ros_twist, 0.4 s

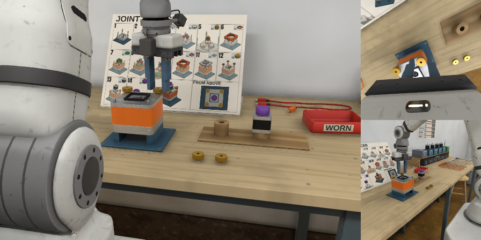R 539 9 123, 1 0 -100, -33 -94 0, 32. Base. Camera -222 -220 334, 91 21 -35, 22 -97 -1

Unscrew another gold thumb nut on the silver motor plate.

twist: {linear: {x: -0.003, y: -0.001, z: 0.000}, angular: {x: 0.00, y: 0.00, z: -1.71}}
gripper: {position: 0.032}
cmd_vel: {linear: {x: 0.000, y: 0.000}, angular: {z: 0.000}}
